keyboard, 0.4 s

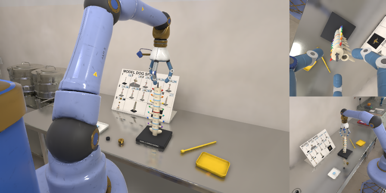R 70 210 792, 0 100 0, 41 0 91, 60, tips 0 -38 147, 32 19 147, -33 19 147. Base. Camera 525, 1 35 94, 100 -4 0

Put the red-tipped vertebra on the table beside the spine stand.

> f8 s1
